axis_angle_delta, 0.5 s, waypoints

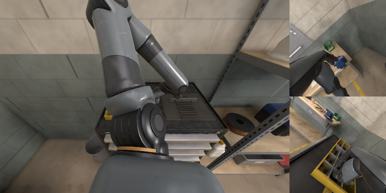R 65 -481 30, 11 2 -99, 98 14 11, 3, tips 17 37 123, 24 57 125, 6 57 124, -14 42 57. L 498 -41 337, 0 0 -100, -100 0 0, 96, tips 17 13 122, 29 -106 123, 6 -107 125, -18 -107 121. Head -85 39. Camera 58 -85 437, 7 -77 -63, -100 -9 0

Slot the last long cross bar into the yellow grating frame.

right position: -0.1 0.0 1.3; rotation: 0.02 0.02 -1.00 0.5; gripper: 0.9; thumb: 0.0 -0.2 0.0; index: 0.0 0.3 -0.1; middle: 0.0 0.3 -0.1; ring: 0.0 -0.1 0.1
left position: 0.0 0.0 0.0; rotation: -0.02 -0.07 1.00 0.1
